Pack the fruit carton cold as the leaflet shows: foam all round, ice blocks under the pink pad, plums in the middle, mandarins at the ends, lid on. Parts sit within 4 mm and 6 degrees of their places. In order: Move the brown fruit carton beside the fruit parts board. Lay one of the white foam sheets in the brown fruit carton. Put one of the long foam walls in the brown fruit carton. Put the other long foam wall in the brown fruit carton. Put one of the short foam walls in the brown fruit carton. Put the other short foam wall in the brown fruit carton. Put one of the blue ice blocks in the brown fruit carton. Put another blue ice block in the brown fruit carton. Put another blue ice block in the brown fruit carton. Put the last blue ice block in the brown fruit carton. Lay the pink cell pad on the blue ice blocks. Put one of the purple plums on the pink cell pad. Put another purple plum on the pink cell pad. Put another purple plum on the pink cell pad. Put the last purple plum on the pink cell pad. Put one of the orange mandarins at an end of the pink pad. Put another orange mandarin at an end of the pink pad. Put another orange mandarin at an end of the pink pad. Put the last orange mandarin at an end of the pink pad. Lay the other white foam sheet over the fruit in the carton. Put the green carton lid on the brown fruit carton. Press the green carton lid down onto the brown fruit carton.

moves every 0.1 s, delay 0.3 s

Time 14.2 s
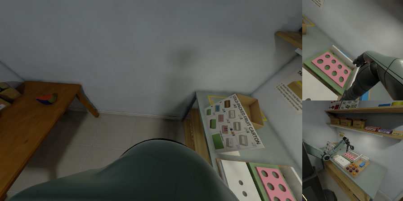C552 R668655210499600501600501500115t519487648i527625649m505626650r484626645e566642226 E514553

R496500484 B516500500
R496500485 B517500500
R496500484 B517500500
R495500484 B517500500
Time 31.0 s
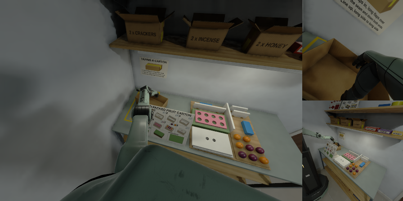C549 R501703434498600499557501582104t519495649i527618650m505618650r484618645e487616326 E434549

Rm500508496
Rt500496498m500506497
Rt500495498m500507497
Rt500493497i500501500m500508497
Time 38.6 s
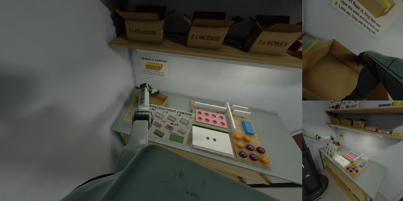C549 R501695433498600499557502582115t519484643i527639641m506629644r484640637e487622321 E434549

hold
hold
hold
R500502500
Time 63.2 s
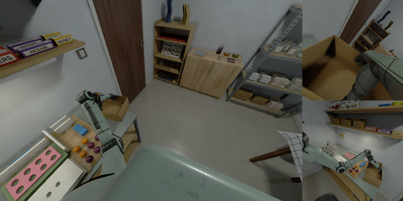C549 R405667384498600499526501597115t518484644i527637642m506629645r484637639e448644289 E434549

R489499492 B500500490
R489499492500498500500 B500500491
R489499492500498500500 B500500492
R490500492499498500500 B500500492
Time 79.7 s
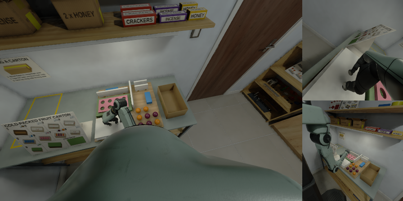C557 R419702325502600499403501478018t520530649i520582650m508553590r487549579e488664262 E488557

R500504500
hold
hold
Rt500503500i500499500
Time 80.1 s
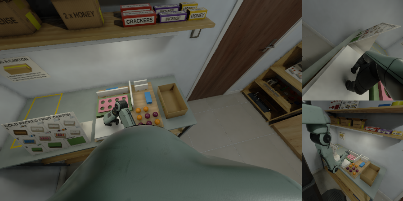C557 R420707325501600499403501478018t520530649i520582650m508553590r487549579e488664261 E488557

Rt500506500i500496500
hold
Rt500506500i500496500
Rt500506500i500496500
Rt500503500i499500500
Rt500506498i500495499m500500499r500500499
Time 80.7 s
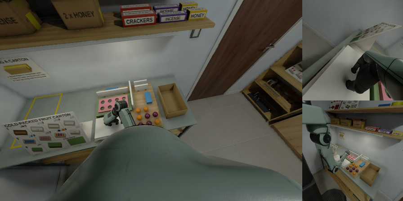C557 R419707325502600499403501478014t520533649i521580650m508553590r487549579e488664261 E488557

Rt501512496i502489497m500499496r500500497
R500498500t501516495i502485495r500500496
R500494500m500500496
R500491501t501515496i502485496m500500496r500500497
R500490500m500500496r500500497
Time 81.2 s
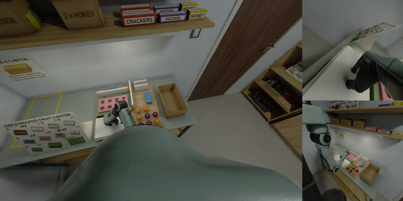C557 R419707325502600499403501478011t520535649i520578650m508552589r487549578e488664261 E488557

R500490500m500500496r500500497
R500490500m500500496r500501497
R500491501m500500496r500501497
R500493501
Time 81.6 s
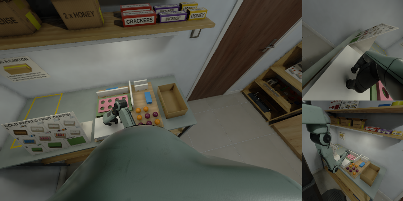C557 R420703325501600499403501478010t519536648i521577650m508552583r487549574e488664262 E488557

R500496500t502515496m500501497r500501497
hold
hold
Rm500501499r499501499
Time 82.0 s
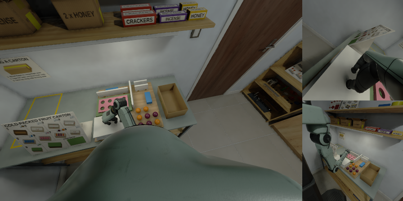C557 R420699325501600499402501478010t519536649i521577650m508552579r487550570e487664263 E488557

R500499500
R501495500
R501489501500501500500
R502481501500502500500
R504474502500502500500
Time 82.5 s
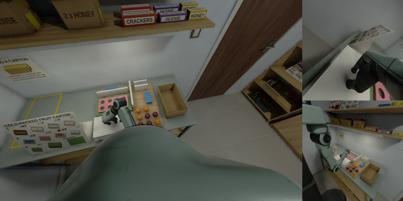C557 R420699325501600499403501478011t519536649i521577650m508554576r486551568e487664263 E488557

R510471504500504500500
R516470506500507500500
R525474510500510500500
R533480514499512499500
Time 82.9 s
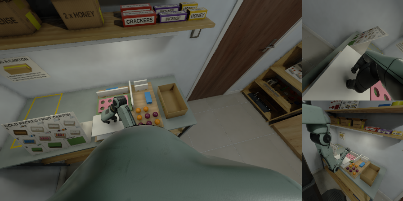C557 R421691325501600499402501480011t519536649i521577650m508554576r486551568e487663264 E488557

R538488516499513499500
R541494518500514499500
R542498519500515499500
R543499520500515499500
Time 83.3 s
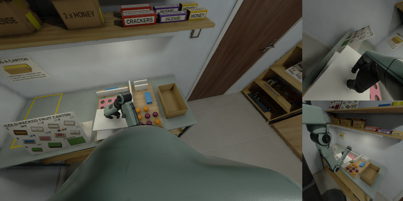C557 R431680329501600499400501494011t519536649i521577650m508554576r486551568e489663265 E488557

R543498520500515499500
R544497519500515499500
R544498518500515499500
R544499518500515499500
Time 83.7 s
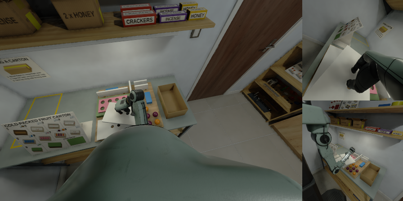C557 R450678338500600499401501516011t519536649i521577650m508554576r486551568e493664264 E488557

R544500519500515499500
R543499520500515499500
R543498519500515498500
R543497519500515498500
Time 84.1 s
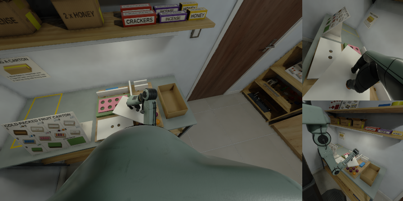C557 R469676346500600498408500538011t519536649i521577650m508554576r486551568e497664265 E488557

R542498519500515499500
R542499519500515499500
R542499519500515498500
R541500520500515498500
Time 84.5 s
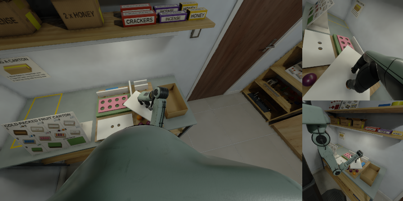C557 R488675354500600498419501558011t519536649i521577650m508554576r486551568e501663268 E488557

R541500520500515499500
R541500520499514499500
R540499520499514498500
R539500520500515498500
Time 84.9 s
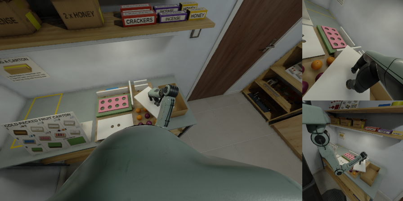C557 R507675362500600497434502575011t519536649i521577650m508554576r486551568e506661273 E488557

R540501520500515499500
R541501521500514499500
R540501520500514498500
R537502519500513498500
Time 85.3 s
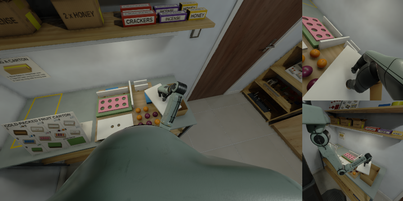C557 R525675371500600496452504588010t519536649i521577650m508554576r486551568e512659279 E488557

R528508514500510499500
R518513509500507499500
R509515505
R503512502
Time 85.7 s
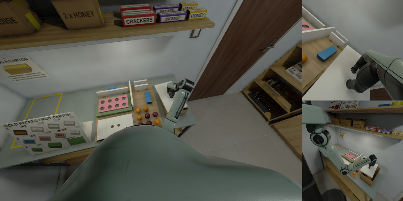C557 R542675379500600494472505596010t519536649i521577650m508554576r486551568e518655285 E488557

R500507500
R500503500
hold
hold
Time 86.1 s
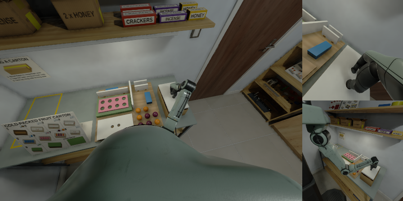C557 R547681382500600494478506597010t519536649i521577650m508554576r486551568e519654286 E488557

R500502500
R500503500500501500500
R500504500
R499504501
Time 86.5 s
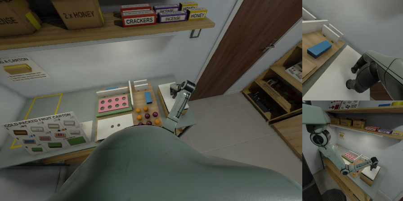C557 R548682382500600494478505597010t519536649i521577650m508554576r486551568e519655285 E488557

R499503501
R500503500
hold
hold
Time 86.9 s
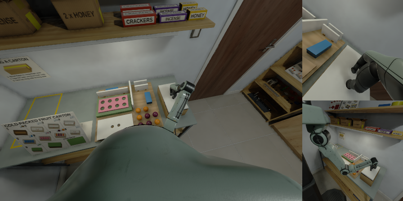C557 R547684382500600494478506597010t519536649i521577650m508554576r486551568e519655285 E488557

hold
hold
R500501501
R500503502
R500504502501500500500
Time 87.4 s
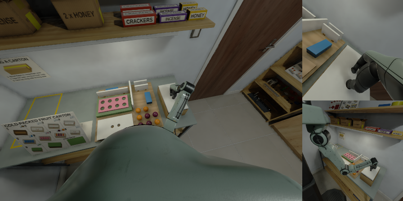C557 R547684382500600494478505597010t519536649i521577650m508554576r486551568e519655285 E488557

R500505502
R500506501501500500500
R500505500
R500505500502500500500
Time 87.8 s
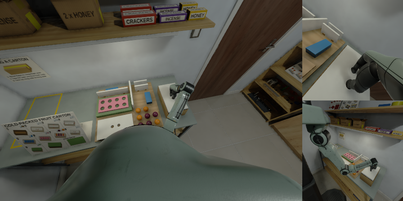C557 R548686383500600495478505598010t519536649i521577650m508554576r486551568e518655285 E488557

R500504500
R500502499
hold
hold
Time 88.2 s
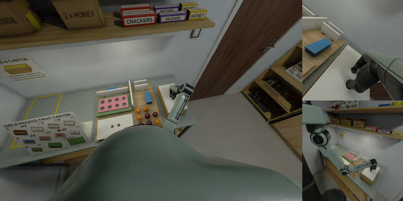C557 R548688383500600497478503598010t519536649i521577650m508554576r486551568e518656283 E488557

R500505500501500500500
R500510500
R500512499501500501500
R500513499502500501500
R500515500
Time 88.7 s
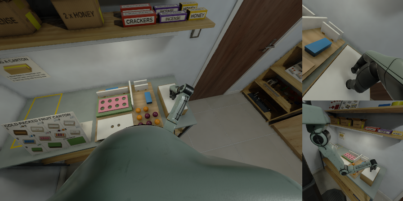C557 R548689383500600498478502598010t519536649i521577650m508554576r486551568e518656283 E488557

R499517500
R499518500
R499518501
R499518501
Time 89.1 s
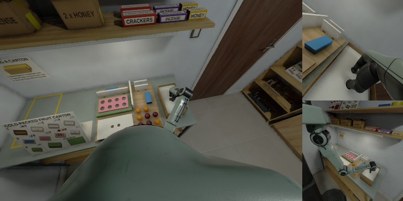C557 R548695383499600500478500598010t519536649i521577650m508554576r486551568e517657281 E488557

R500517500
R500517499
R499516499
R499512500
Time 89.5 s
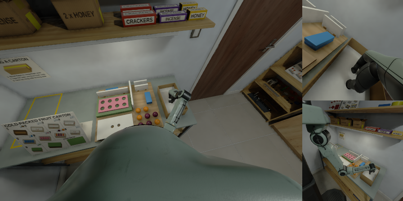C557 R547703383499600499478500598010t519536649i521577650m508554576r486551568e516658280 E488557

R500509500
R500507500
R500506499
hold
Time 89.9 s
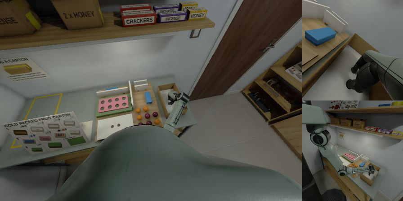C557 R547710383499600500478500598010t519536649i521577650m508554576r486551568e516658279 E488557

hold
Rt501507498i501492498
Rt500499500i500499500
Ri500501500
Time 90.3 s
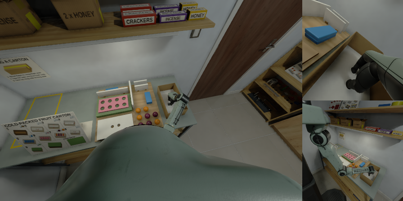C557 R547712383499600500478500598010t519536648i521577650m508554576r486551568e516658279 E488557

Rt500499500
Rt500499500i500501500
Ri500501500
Rt500496500i499503500
Rt500496500
Rt500495500
Ri499502499
Ri500502500
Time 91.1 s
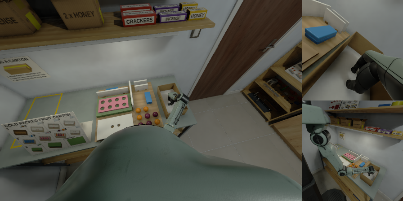C557 R547712383499600500478500598015t519533648i520580650m508554576r486551568e516658279 E488557

hold
R500499500i500499500
R500494500i500499500m499498513r501497512
R500488500t501506499i501494499m499498512r501497510
R500485500t501513498i501489498m500500505r500499505
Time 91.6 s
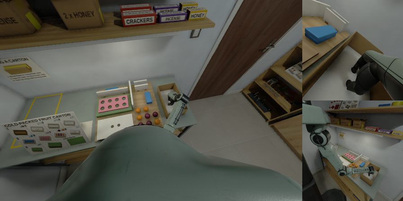C557 R547712383499600500478500598018t519531648i520583650m508554576r486551568e516658279 E488557

R500481500t500500501i500501500m500501504r500500503
R500475500
R500468500m500500503
R500460501t500497500m500500501
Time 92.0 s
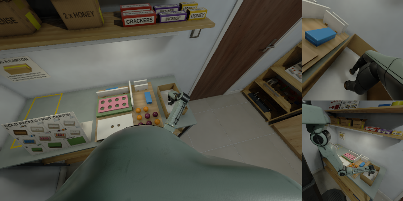C557 R547708383499600500478500598010t520535647i521577649m508552587r487548577e516658279 E488557

R496457502
R488459502
R477466503
R464476505
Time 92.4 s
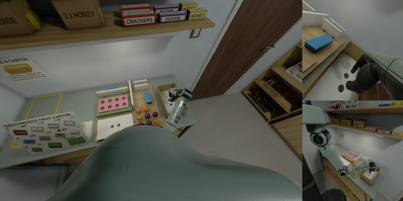C557 R547694383499600500478500598017t519531649i520582650m508553589r487548579e517657280 E488557

R455486506
R450493506
R449496506
R449498506
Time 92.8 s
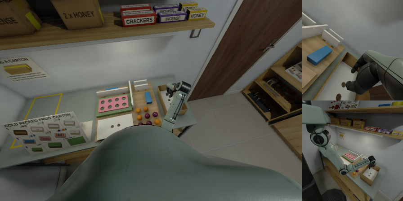C557 R537679384499600500479500598018t519530649i520582650m508552589r487548579e514657283 E488557

R449498507
R449499507
R450498507
R450497507
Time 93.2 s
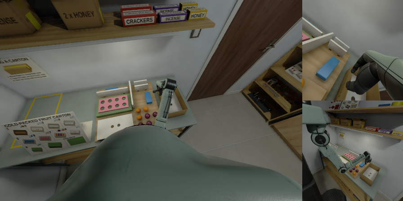C557 R515677387500600500479500598018t519530649i520582650m508552589r487548579e506658283 E488557

R450497507500500500500
R449498508
R448498508500500501500
R448498508
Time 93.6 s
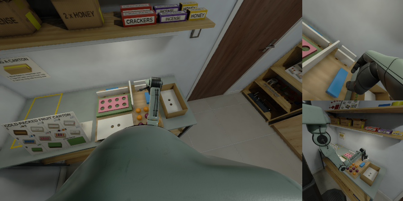C557 R493676390500600499479500598018t519530649i520582650m508552589r487548579e499658284 E488557

R449499508
R450501508500500500500
R449502509
R448501510
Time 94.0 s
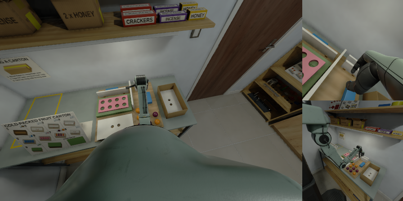C557 R470675394499600499479501598018t519530649i520582650m508552589r487548579e491656288 E488557

R449501509
R451502510
R452503510
R452504511
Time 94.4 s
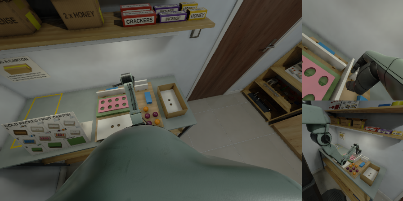C557 R447676398500600498479502598018t519530649i520582650m508552589r487548579e481652294 E488557

R453505511
R456505511
R462504510
R470503509
